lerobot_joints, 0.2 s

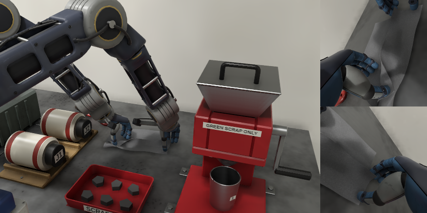R joints 26 64 -2 86 -74 -18 52, 776 -370 18, 0 0 -100, 100 0 0, 40, tips 13 13 105, 18 66 105, 3 66 106, -10 66 102. L joints -26 66 10 83 -117 13 119, 753 -209 17, 0 0 -100, -93 38 0, 41, tips 12 -12 104, 18 -66 105, 3 -66 106, -11 -66 102. Torso joints 666. Camera -31 -596 580, 85 27 -45, 30 -95 1
{"right_j1.pos": 26.2, "right_j2.pos": 64.4, "right_j3.pos": -2.3, "right_j4.pos": 86.4, "right_j5.pos": -74.3, "right_j6.pos": -18.3, "right_j7.pos": 52.1, "right_grip.pos": 50, "right_thumb_x.pos": 12.6, "right_thumb_y.pos": 13.3, "right_thumb_z.pos": 104.6, "right_index_x.pos": 17.9, "right_index_y.pos": 65.9, "right_index_z.pos": 105.2, "right_middle_x.pos": 3.5, "right_middle_y.pos": 65.7, "right_middle_z.pos": 105.5, "right_ring_x.pos": -10.2, "right_ring_y.pos": 65.8, "right_ring_z.pos": 101.8, "left_j1.pos": -26.2, "left_j2.pos": 66.3, "left_j3.pos": 9.7, "left_j4.pos": 82.5, "left_j5.pos": -117.3, "left_j6.pos": 13.2, "left_j7.pos": 119.0, "left_grip.pos": 51, "left_thumb_x.pos": 12.4, "left_thumb_y.pos": -12.3, "left_thumb_z.pos": 104.3, "left_index_x.pos": 17.9, "left_index_y.pos": -65.9, "left_index_z.pos": 105.4, "left_middle_x.pos": 3.4, "left_middle_y.pos": -65.9, "left_middle_z.pos": 105.8, "left_ring_x.pos": -10.9, "left_ring_y.pos": -66.0, "left_ring_z.pos": 102.4, "t1.pos": 665.8}

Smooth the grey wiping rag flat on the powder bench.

{"right_j1.pos": 26.3, "right_j2.pos": 64.2, "right_j3.pos": -2.2, "right_j4.pos": 86.6, "right_j5.pos": -74.5, "right_j6.pos": -18.3, "right_j7.pos": 52.4, "right_grip.pos": 50, "right_thumb_x.pos": 12.6, "right_thumb_y.pos": 13.1, "right_thumb_z.pos": 104.6, "right_index_x.pos": 17.8, "right_index_y.pos": 66.5, "right_index_z.pos": 105.9, "right_middle_x.pos": 2.9, "right_middle_y.pos": 65.6, "right_middle_z.pos": 105.7, "right_ring_x.pos": -10.6, "right_ring_y.pos": 65.2, "right_ring_z.pos": 102.3, "left_j1.pos": -26.2, "left_j2.pos": 66.2, "left_j3.pos": 9.8, "left_j4.pos": 82.7, "left_j5.pos": -117.3, "left_j6.pos": 13.2, "left_j7.pos": 119.0, "left_grip.pos": 51, "left_thumb_x.pos": 12.5, "left_thumb_y.pos": -12.6, "left_thumb_z.pos": 104.9, "left_index_x.pos": 18.1, "left_index_y.pos": -66.0, "left_index_z.pos": 105.2, "left_middle_x.pos": 3.4, "left_middle_y.pos": -66.0, "left_middle_z.pos": 105.7, "left_ring_x.pos": -10.8, "left_ring_y.pos": -66.1, "left_ring_z.pos": 102.3, "t1.pos": 665.8}
